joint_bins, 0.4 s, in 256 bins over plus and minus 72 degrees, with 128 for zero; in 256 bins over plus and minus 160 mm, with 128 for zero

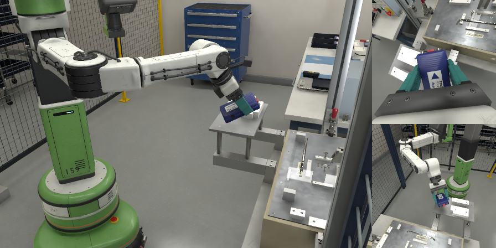R joints -5 89 -89 88 -95 54 22, 656 535 85, 3 61 -79, 96 -24 -16, 66. Torso joints 480. Camera 1475 0 515, -82 34 -46, 39 92 -2

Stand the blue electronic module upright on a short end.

141 102 136 135 133 95 83 151 128
